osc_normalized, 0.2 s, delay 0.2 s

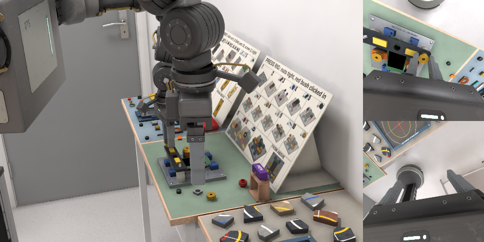R 488 -384 342, 0 0 -100, 0 -100 0, 110. L 396 254 74, 0 0 -100, -40 92 0, 24. Base. Camera 495 -1078 699, -4 92 -39, 100 2 -5

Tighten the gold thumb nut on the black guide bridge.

[0.000, 0.000, 0.000, 0.000, 0.000, 0.000, -1.00, 0.000, 0.000, 0.000, 0.000, 0.000, 0.003, 0.28, 0.000, 0.000, 0.000]
